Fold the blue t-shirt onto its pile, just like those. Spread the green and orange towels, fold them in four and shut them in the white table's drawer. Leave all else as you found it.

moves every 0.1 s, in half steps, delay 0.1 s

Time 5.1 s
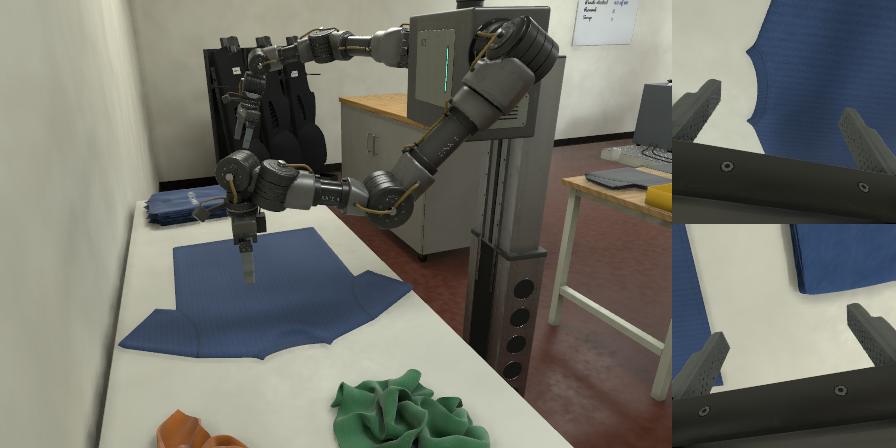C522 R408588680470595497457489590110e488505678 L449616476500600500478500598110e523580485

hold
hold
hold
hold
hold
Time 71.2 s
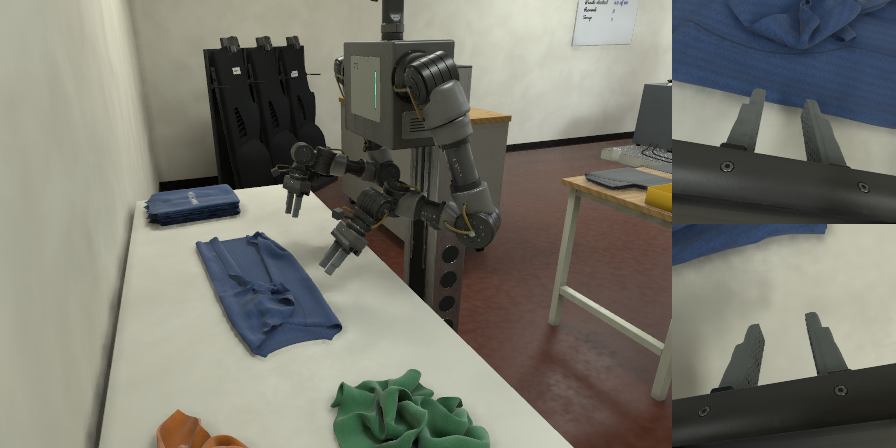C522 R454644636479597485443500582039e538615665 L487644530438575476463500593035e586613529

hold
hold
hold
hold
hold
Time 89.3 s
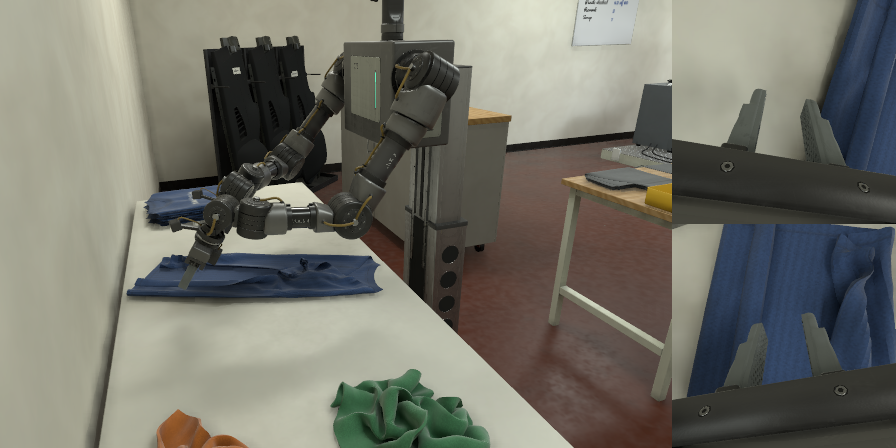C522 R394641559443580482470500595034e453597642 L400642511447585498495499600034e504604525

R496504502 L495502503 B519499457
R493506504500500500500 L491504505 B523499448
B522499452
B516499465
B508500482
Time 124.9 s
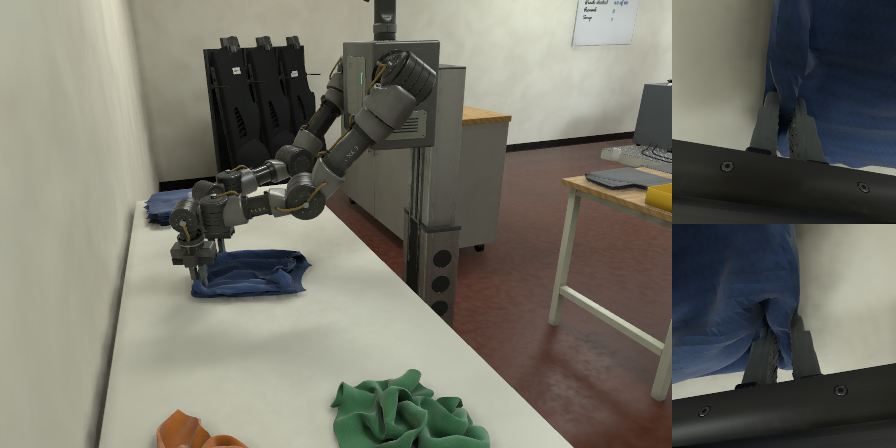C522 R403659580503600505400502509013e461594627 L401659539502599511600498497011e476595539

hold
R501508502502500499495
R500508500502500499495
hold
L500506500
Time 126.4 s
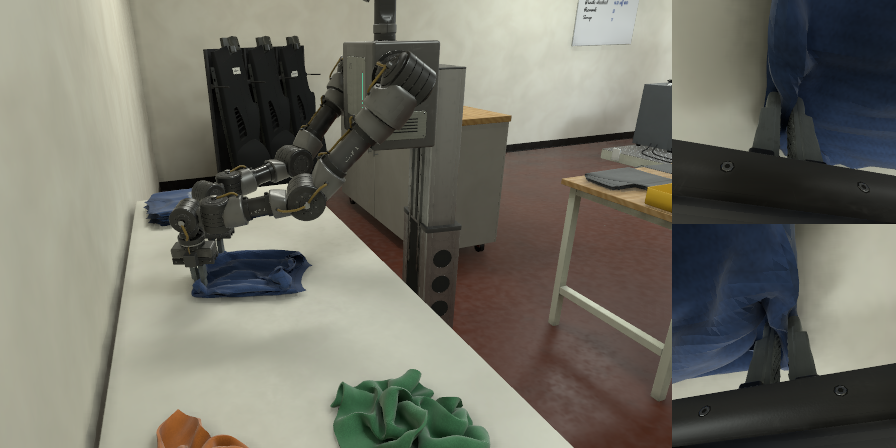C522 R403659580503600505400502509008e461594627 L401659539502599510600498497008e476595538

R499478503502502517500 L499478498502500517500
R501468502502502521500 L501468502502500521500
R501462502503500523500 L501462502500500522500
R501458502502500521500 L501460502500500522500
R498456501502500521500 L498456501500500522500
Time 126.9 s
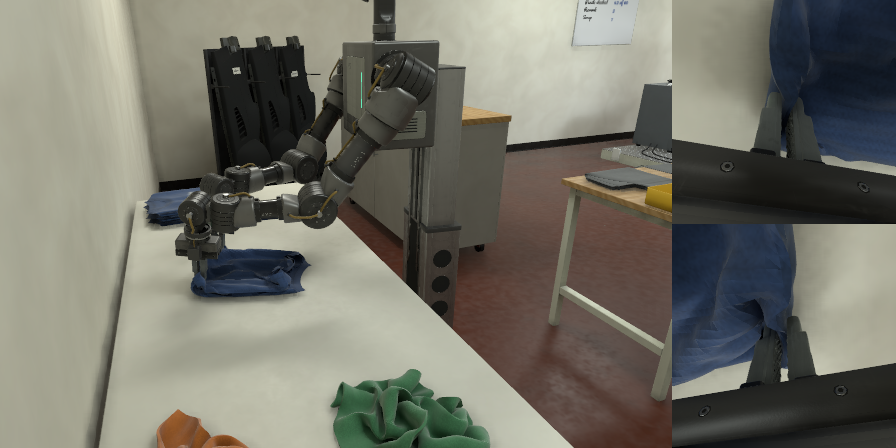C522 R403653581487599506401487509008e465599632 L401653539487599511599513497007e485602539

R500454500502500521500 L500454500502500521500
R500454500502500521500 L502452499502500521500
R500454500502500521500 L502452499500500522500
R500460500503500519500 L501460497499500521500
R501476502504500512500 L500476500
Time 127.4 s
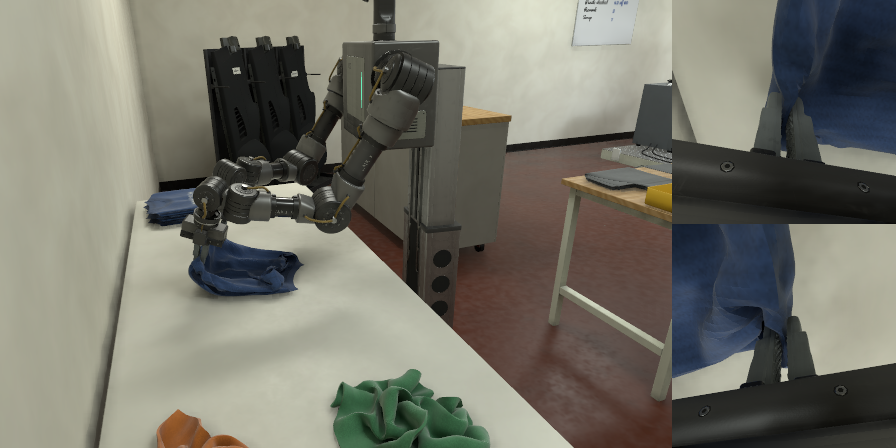C522 R403641580468594508406467509008e464602640 L401641539468594511594533497007e493607544

hold
hold
hold
hold
hold
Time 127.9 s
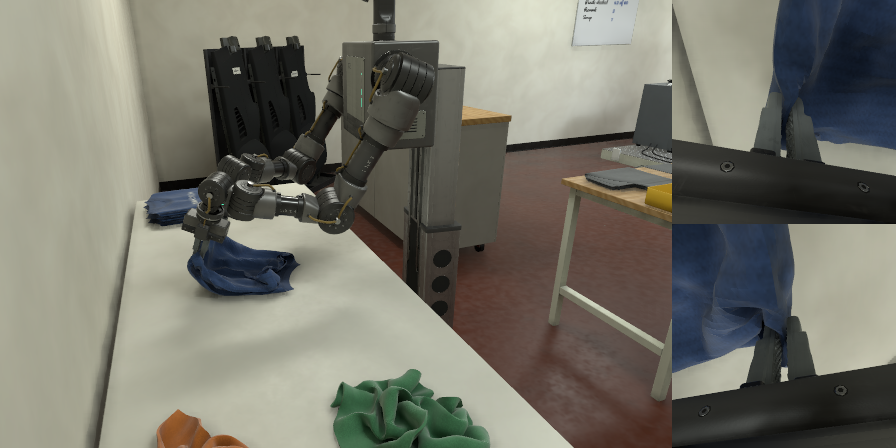C522 R403638581464593509408463508007e462601641 L401638539463592511593537497007e494607545

hold
hold
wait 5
R500498500 L500498500
R500490500e502490499 L500488500e503490501
R500472500e502474499 L500472500e503474501
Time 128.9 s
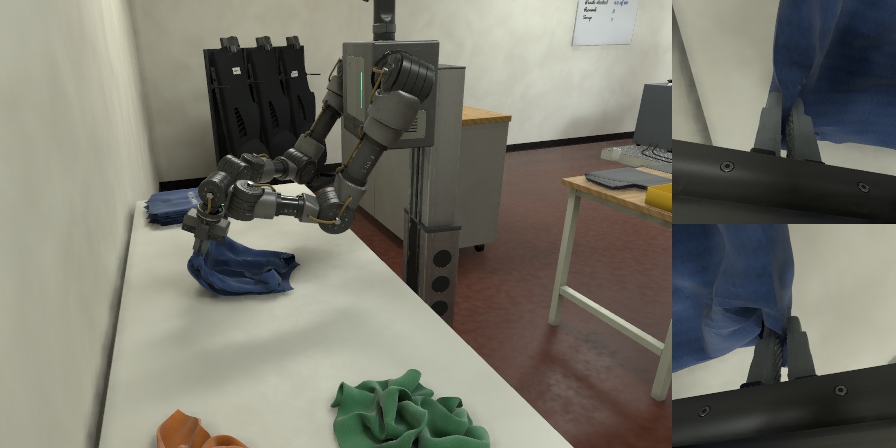C522 R403638581464593509408463508007e463601641 L401638539463592511593537497007e494607545

R500456500e502460499 L500456500e500460500
R502446499e501456497 L502448499e498456501
R502448499e502458499 L502448499e496456502
R500456500e501460502 L500456500e498458501
R498462501e501460502 L500462500e500460500
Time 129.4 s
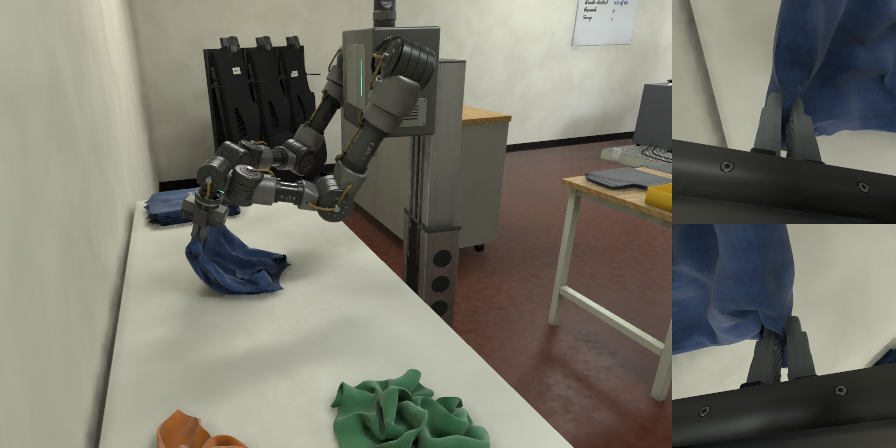C522 R403627580463593509408463509007e463592640 L401627539463592511593537497007e494598546

R498466501e501460502 L500466500e504460498
R500476500e502466504 L500476500e504466495
Re502482504 Le503482496
hold
hold
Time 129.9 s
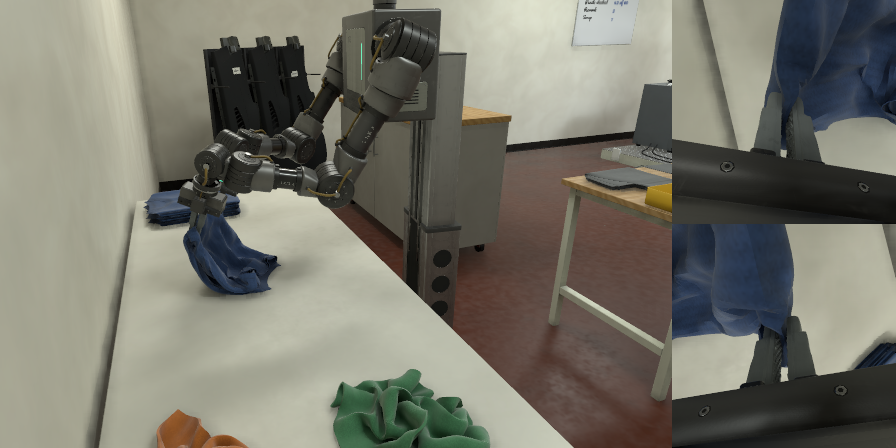C522 R403620581464593509408463508007e463583641 L401620539463592511593537497007e494589545

hold
hold
hold
hold
hold
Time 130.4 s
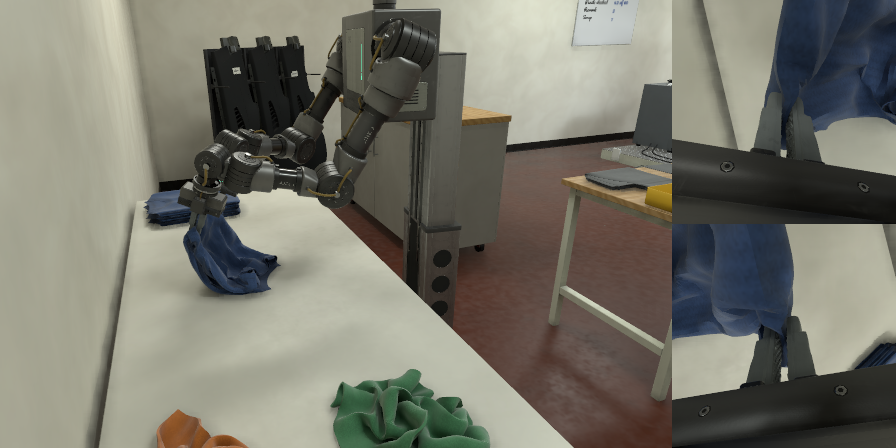C522 R403620581464593509408463508007e463583641 L401620539463592511593537497007e494589545

R500500500 L500500500
R495492503498498505500 L496492502500498504500
R485476505497494513500 L488476504499496512500
R476462506497492517500 L482462505497496517500
R473458505498492519500 L480458506497496520500
R473460505498492519500 L479460504497496520500
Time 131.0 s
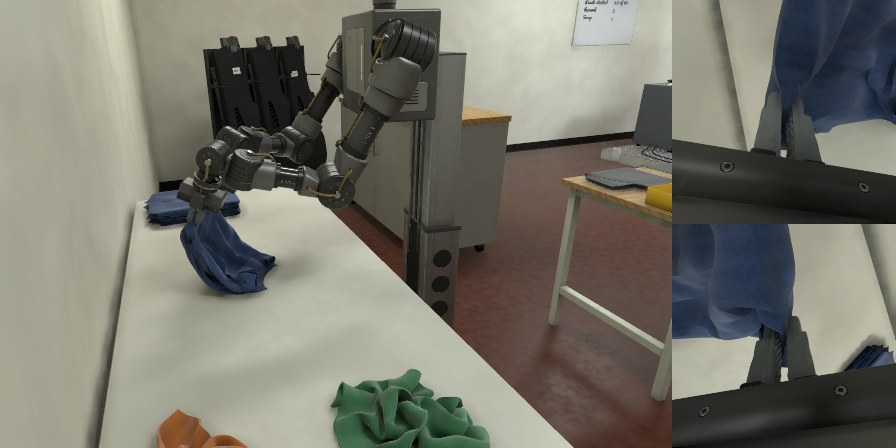C522 R400615581457590506410456506007e461583644 L399615539457590510590543499007e495590545

R473458505497490520500 L479460504497496520500
R473458505497490520500 L481460503497496520500
R473460505498492519500 L481458503497496521500
R472458503498492519500 L479456504498496519500
R471454506499492516500 L480454506499496516500
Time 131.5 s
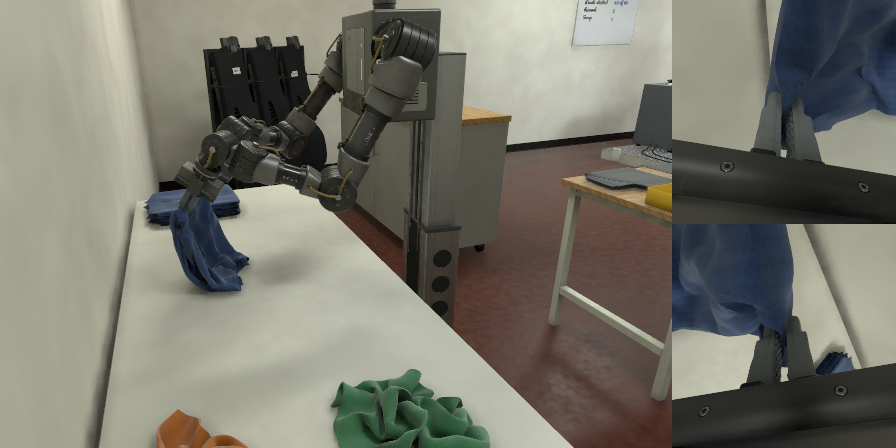C522 R393605582442581501419442500007e454579651 L393605540441581505581559500007e497591540

R474452506498492514500 L481452507498496514500
R474454506498492514500 L483452506500496513500
R473452505498492514500 L485452505500498513500
R473452505500492513500 L485452505498498514500
R473450505500492513500 L483452506498496514500
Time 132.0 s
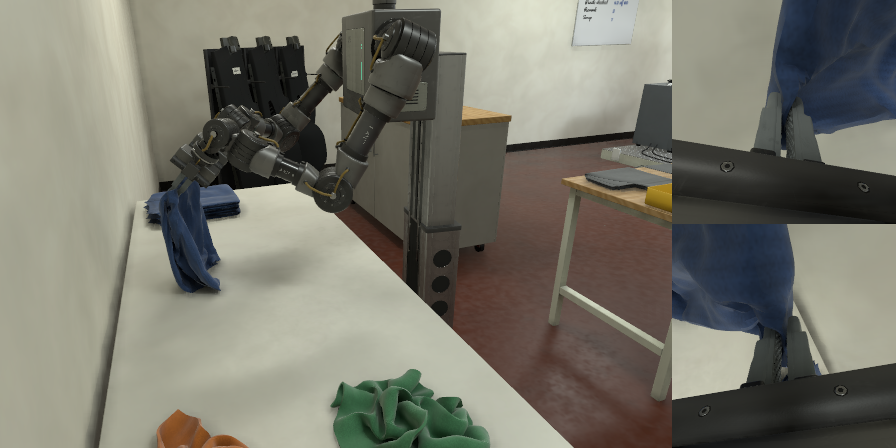C522 R386593584431572495428431495007e448575657 L389592542431573502573569503007e494590536

R473454505498492514500 L482454505500496513500
R473452505498492514500 L482452505500496513500
R476452506498492514500 L483454506500496513500
R476448506498494514500 L485450505500496513500
R478448505499494512500 L487450505500496513500
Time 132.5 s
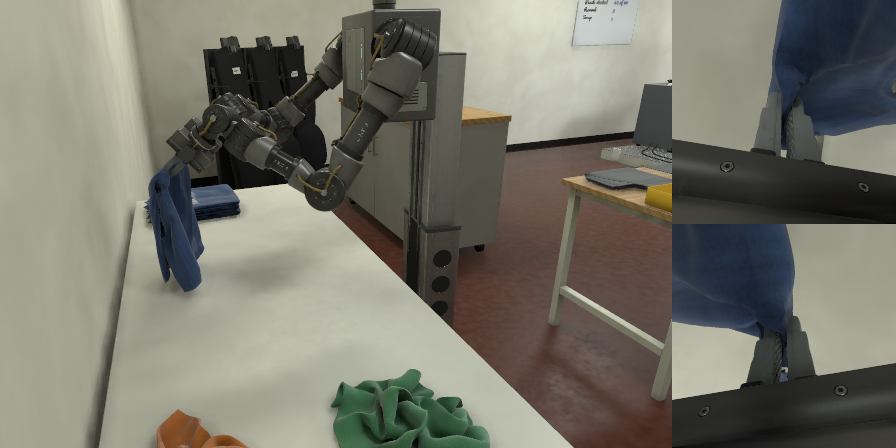C522 R379580585423563489437423491007e442569661 L384580543423564499564577505007e490587528

R479448504498494510500 L486448503499496512500
R479448504498494510500 L484450504498496510500
R479448504497494511500 L483448506498496510500
R478448505497494511500 L483446506499498512500
R479448506497494513500 L485446505499498512500
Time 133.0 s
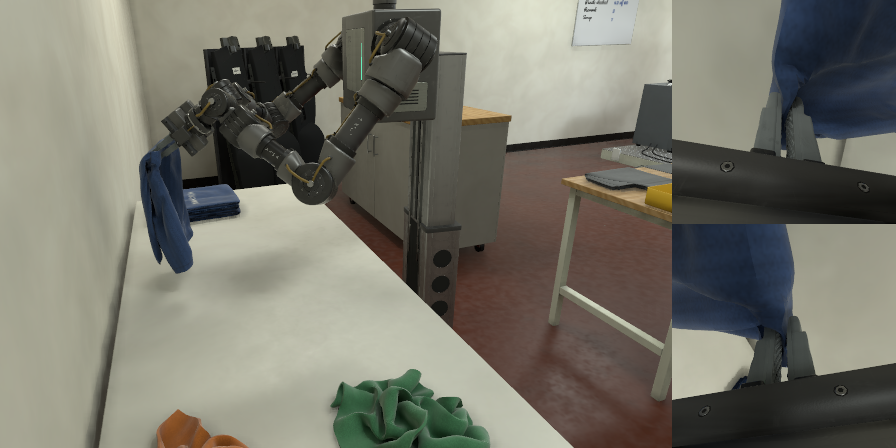C522 R373567586419556484445417489007e439565663 L380567544417556496555583506007e483581521

R482446505499496512500 L487448505498496510500
R481446503498496510500 L486448503498496510500
R479446504497494511500 L487448502499496512500
R479448504497494511500 L487448502499496512500
R480448506498494510500 L488448504498496510500
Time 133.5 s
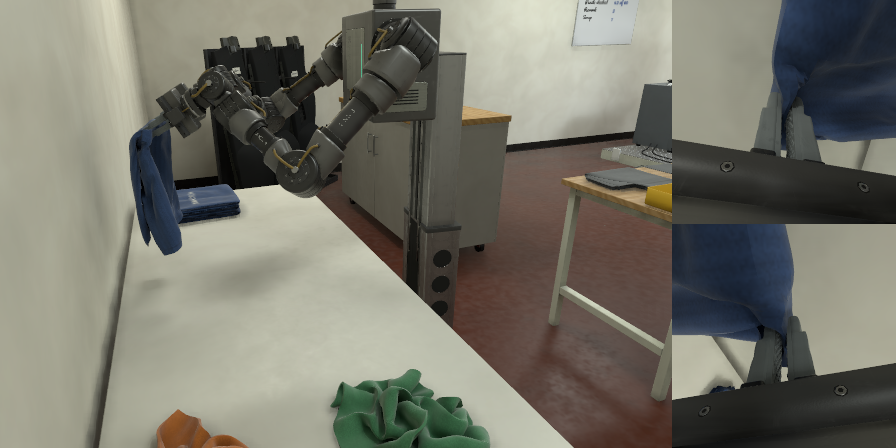C522 R368553587415547479454412489007e436561664 L376553545412547492547588507007e476573515

R484460504500496509500 L491460505497498508500
R492478502 L496480502
R498494501499500503500 L500494500501500502500
hold
hold
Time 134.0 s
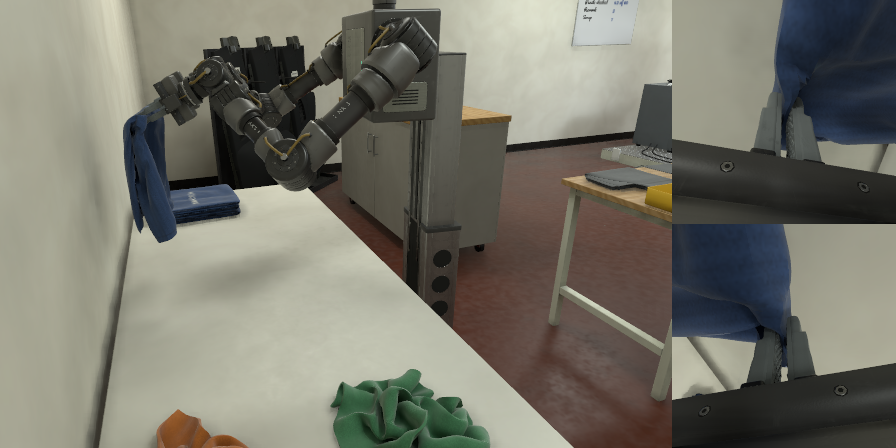C522 R364545587413542476459409488007e434558665 L374545546410542490542591507007e472568511

hold
hold
R501498502 L503500501
hold
hold
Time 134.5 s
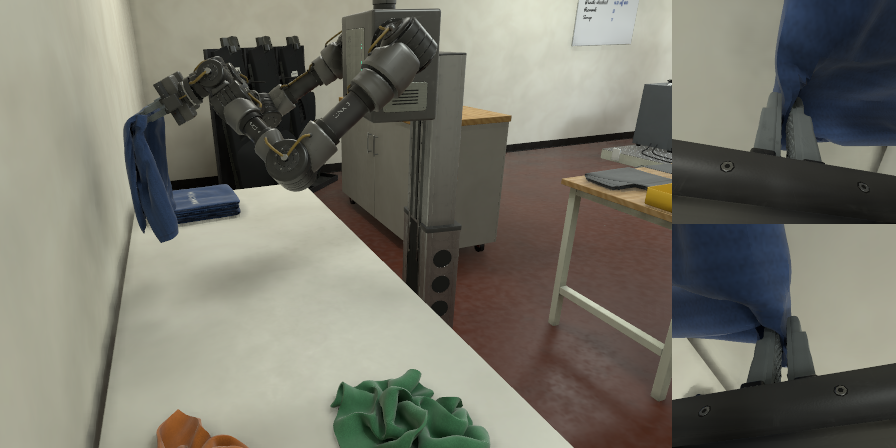C522 R364545588413542476459409489007e434558665 L374545546410542490542591507007e472568511

L501498502
hold
hold
hold
hold
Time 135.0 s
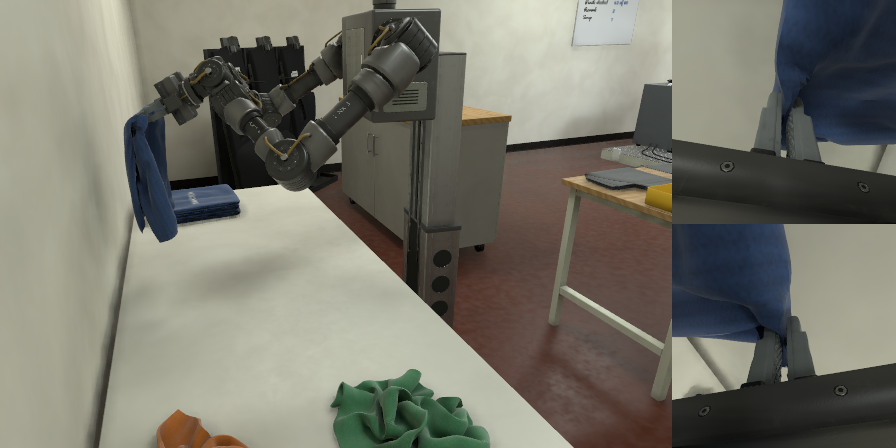C522 R364545588413542476459409489007e434558665 L374545546410542490542591507007e472568511

hold
hold
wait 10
B494500498
B483500494
B469500490
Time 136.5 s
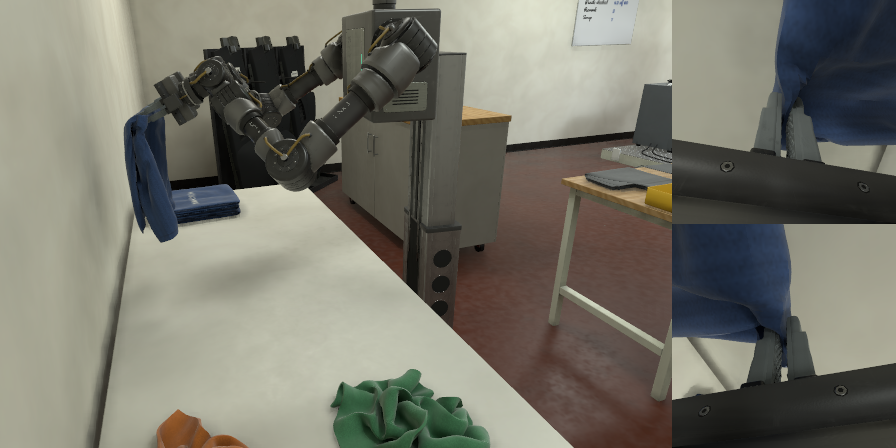C522 R364545588413542476459409489007e435558665 L374545546410542490542591507007e473568512

B457501486
B448501482
B442501481
B438501480
R499500498 B437501479
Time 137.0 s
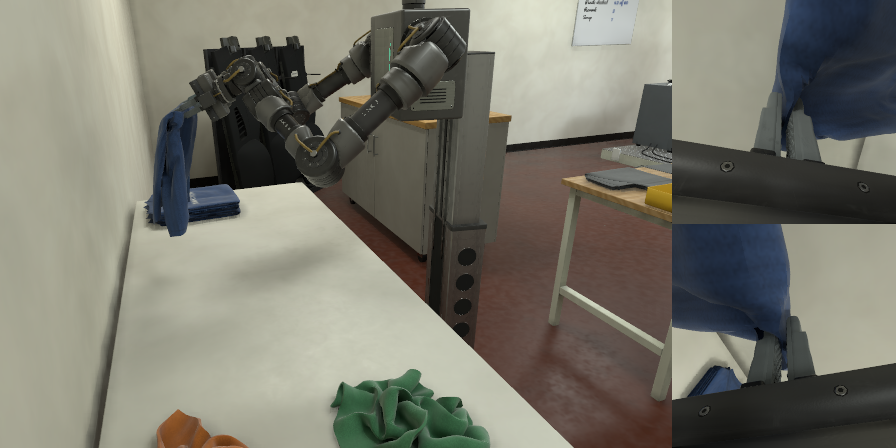C522 R388545602411542481459409491007e461558676 L395545561410542495542591505007e491568520

B441501481
B447501483
B455501485
B466501489
B479500494
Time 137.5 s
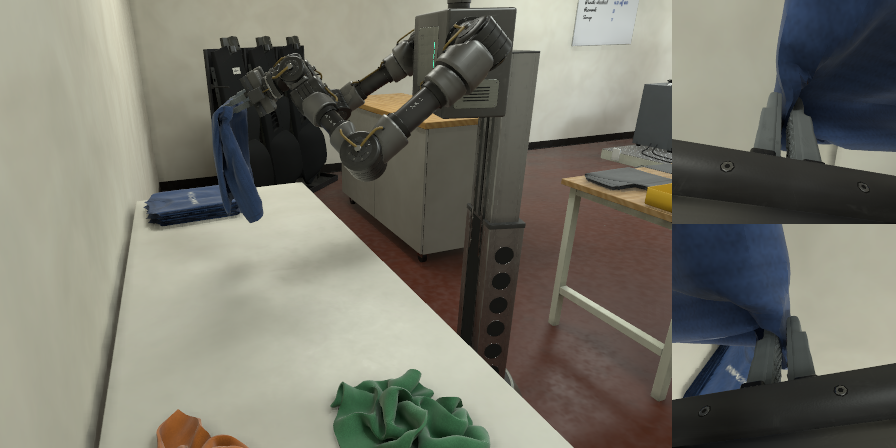C522 R419545619410542487459409494007e497558686 L423545576409542502542591502007e515568529

B492500499
hold
L489506497
hold
hold
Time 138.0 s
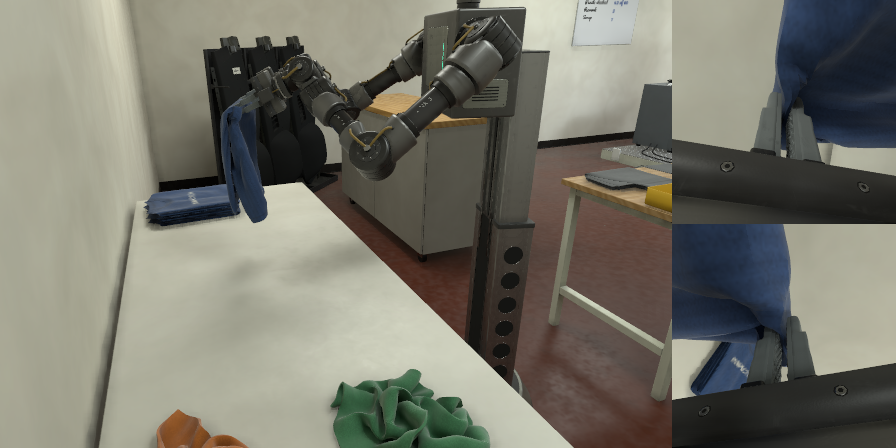C522 R423545620410542488458409494007e503558688 L427546578410542503543590501007e520568530

hold
hold
hold
hold
hold
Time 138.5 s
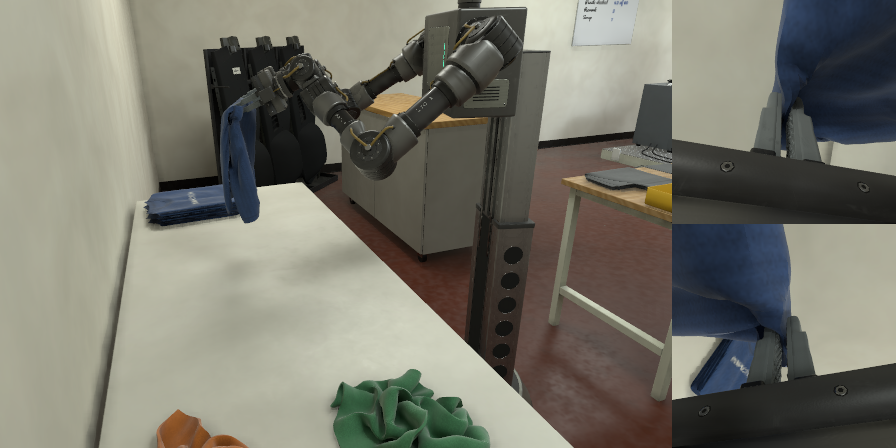C522 R424545621410542488458409494007e503558688 L428545579409542503542591501007e520568530

hold
hold
hold
L500500500
hold
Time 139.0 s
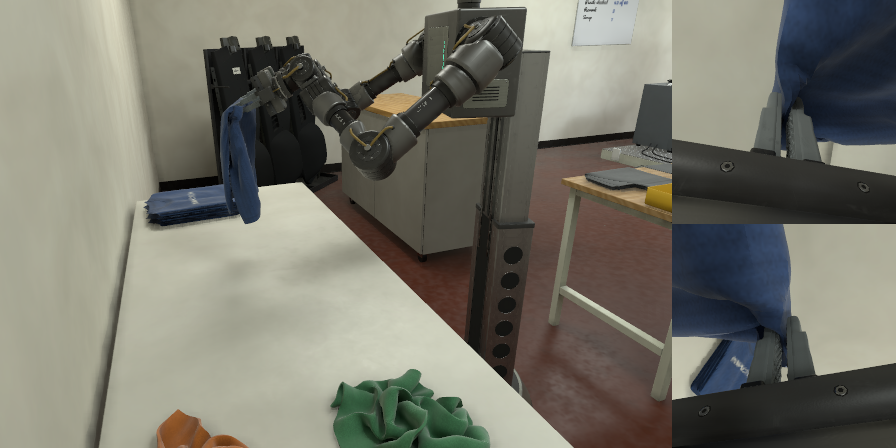C522 R424545621410542488458409494007e503558688 L428545579409542503542591501007e519568530

hold
hold
hold
hold
hold
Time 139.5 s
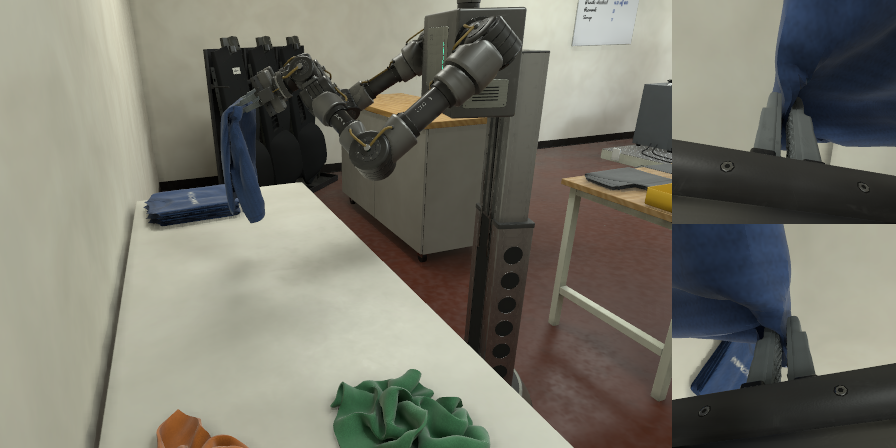C522 R424545621410542488458409494007e503558688 L427545579409542503542591501007e519568530

hold
hold
hold
hold
hold
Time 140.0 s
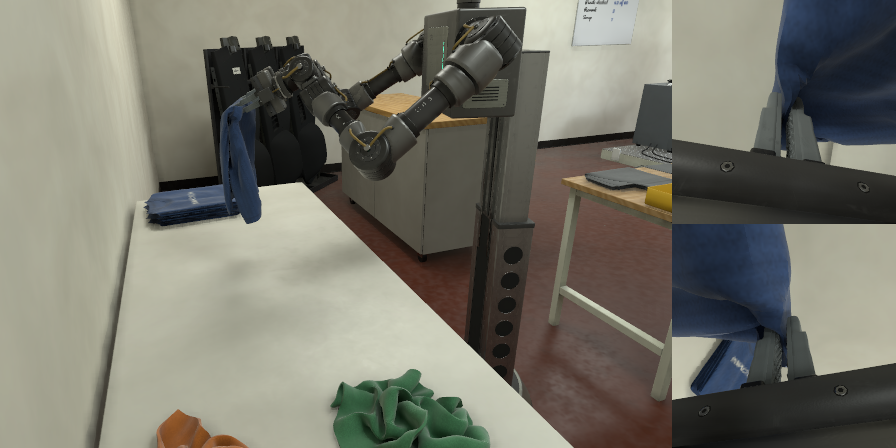C522 R423545621410542488458409494007e503558688 L427545579409542503542591501007e519568530

hold
hold
hold
hold
hold
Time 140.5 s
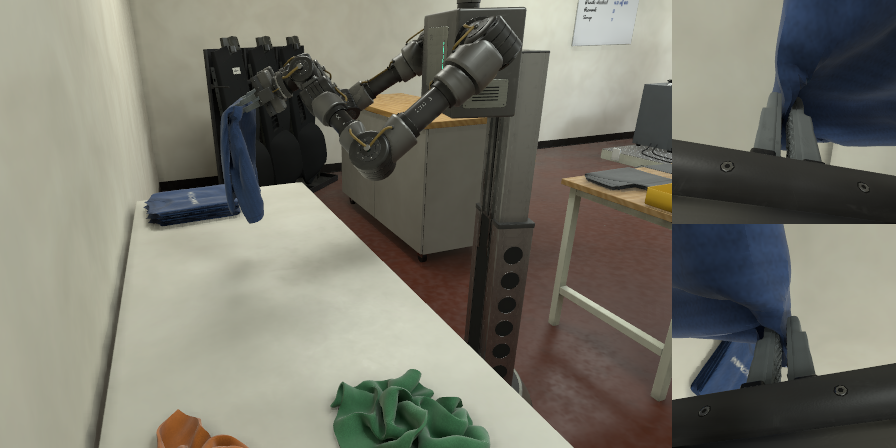C522 R423545621410542488458409494007e503558688 L427545579409542503542591501007e519568530

hold
hold
hold
hold
hold
hold
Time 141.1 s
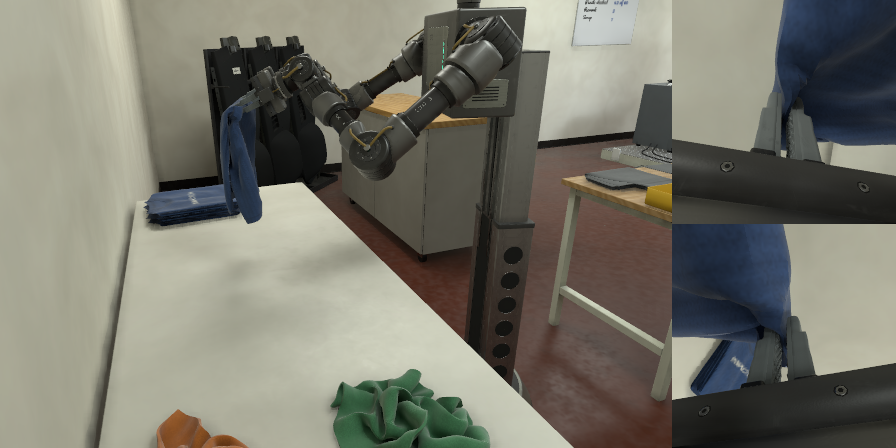C522 R423545621410542488458409494007e503558688 L427545579409542503542591501007e519568530

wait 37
B500500498
B501500492
B501500482
B502500473
R501500506 L501500506 B503500465
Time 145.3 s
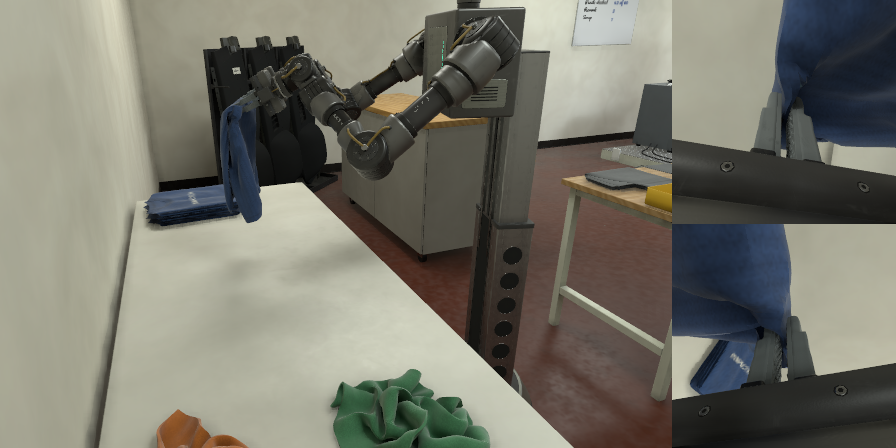C522 R424545625410542491458409495007e505558690 L426545582410542505542591500007e517568532

B504500458
L499498503 B505500450
R501498502 B505500444
L501498502 B505500438
L502500504 B506500432
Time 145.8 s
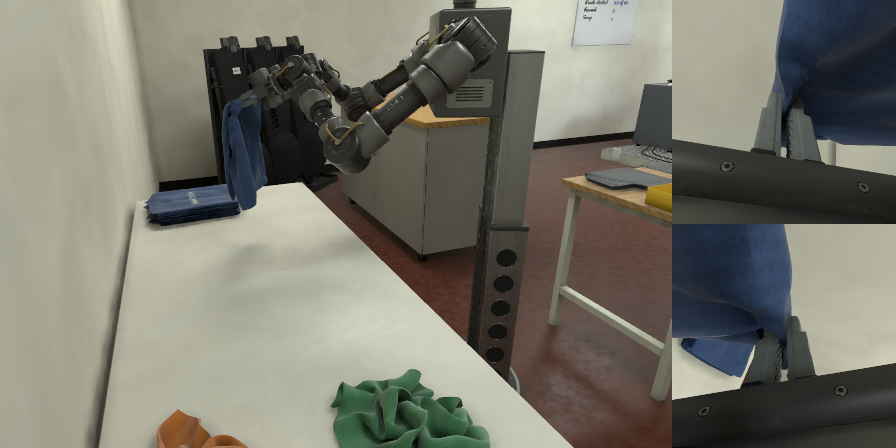C522 R426545656410542506458409502007e517559706 L421545613412542520542591493007e503567548

R504498503 B507500427
B507500424
L501498502 B507499421
B507499419
B507499417
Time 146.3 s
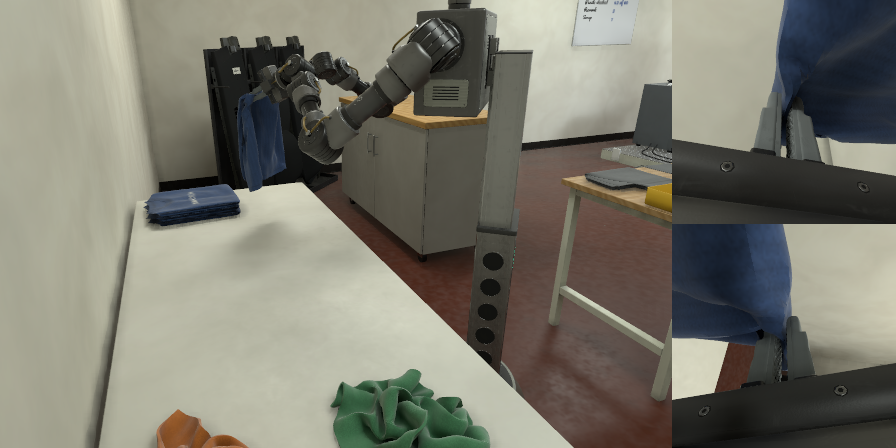C522 R441545703415542530460409514007e543559726 L425546664421542544538591482007e485567578

B507499418
R503498501 B508499419
B508499421
B507499424
B506499427
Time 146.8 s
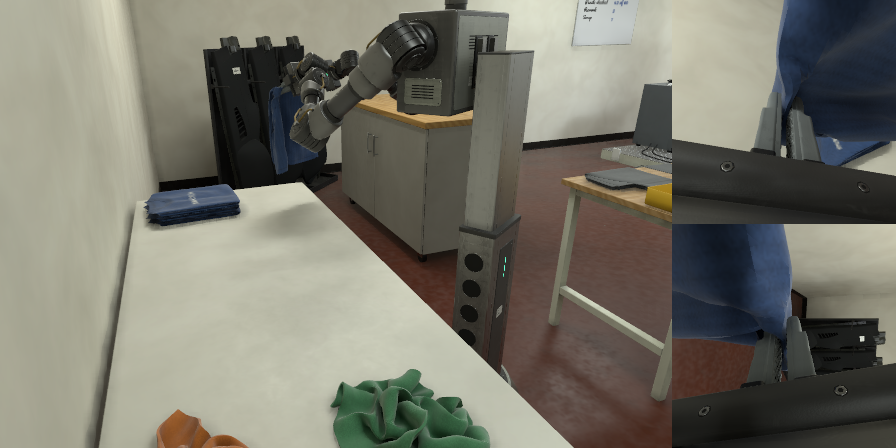C522 R473545749428542555466409525007e576559740 L446545716438542566531591471007e476567617

B506499431
L503498496 B506500438
R500498496 B505500442
B504500448
B504500456
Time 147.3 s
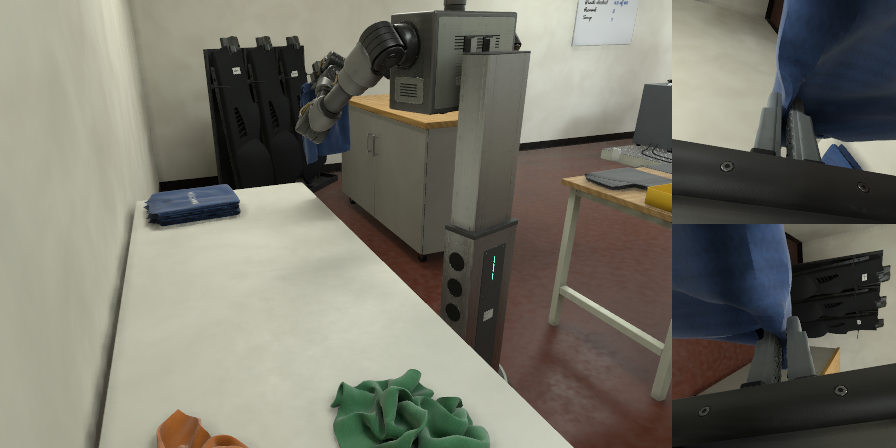C522 R508545777444542571474409533007e606559743 L473545753456542579523591464007e478567648

R498498496 L498498496 B503500464
B502500472
B502500481
L498498496 B501500490
R496498497 L495500496 B502500497
